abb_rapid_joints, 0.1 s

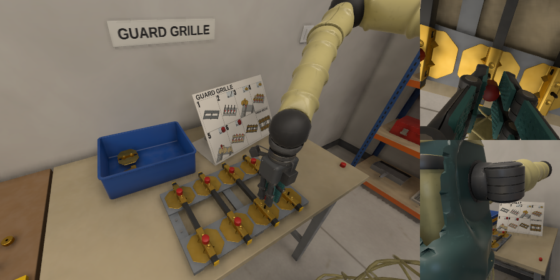R joints 95 13 61 123 78 64 -61, 456 106 98, 0 0 -100, -12 -99 0, 16. Torso joints 749. Base. Camera 276 468 555, 64 -50 -58, -60 -80 1
MoveAbsJ [95.4,12.6,60.8,123.5,78.3,63.9,-60.7], vmax, fine, tool0;
g_MoveTo 16.3;
Set_torso [748.7];
Set_base [0.0,0.0,0.0];

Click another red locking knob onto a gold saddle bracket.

MoveAbsJ [94.9,12.3,60.4,123.1,77.6,63.6,-60.5], vmax, fine, tool0;
g_MoveTo 0.5;
